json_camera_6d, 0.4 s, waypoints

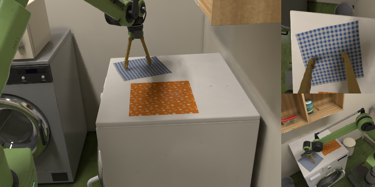R -14 -136 1430, 5 88 47, 96 -18 23, 96. Camera 1414, -5 -88 -46
{"arm": {"position": [-0.014, -0.136, 1.430], "rotation": [-0.291, -0.432, 0.854, 0.955, -0.182, 0.234], "gripper": 0.096}}

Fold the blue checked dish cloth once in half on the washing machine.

{"arm": {"position": [-0.013, -0.129, 1.434], "rotation": [-0.299, -0.430, 0.852, 0.952, -0.187, 0.241], "gripper": 0.096}}
